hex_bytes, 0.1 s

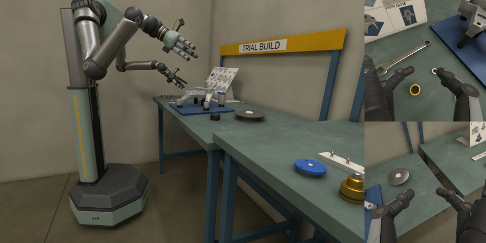R 51 -29 943, 84 53 -9, -11 1 -99, 40, tips 0 -30 144, 23 103 129, 0 28 146, -23 99 133. L 0 194 1689, 74 64 -23, -29 0 -96, 41, tips 0 30 145, 23 -98 133, 0 -28 147, -23 -102 129. Base. Camera 1088, 0 28 96, 100 -1 0

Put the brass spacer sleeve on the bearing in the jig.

800800800800800800AD38008008008008008008008008008008008007547937ED787800862ACF800800800800800800800800800800800800800800800
